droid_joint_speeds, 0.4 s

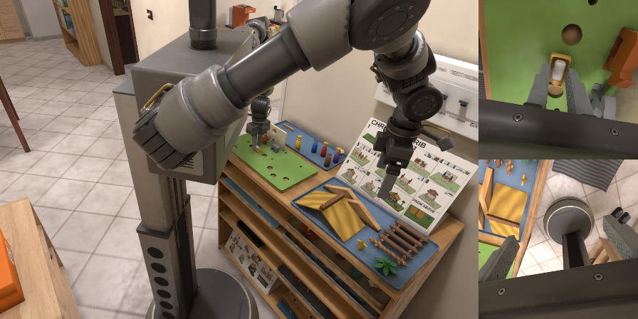R joints 133 -1 -136 98 -38 37 -165, 517 -59 410, 0 0 -100, -11 -99 0, 110. L joints 50 93 -125 121 -18 -28 58, 120 520 62, 0 0 -100, 63 78 0, 21. Torso joints 932. Base. Camera 295 -686 862, -17 79 -59, 97 24 4

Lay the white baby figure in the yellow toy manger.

[0.00, 0.00, 0.00, -0.01, 0.00, 0.00, 0.00, 0.00, 0.01, 0.03, 0.02, 0.02, -0.03, 0.00, 0.00, 0.81, 0.000, 0.000, 0.000, 0.000]
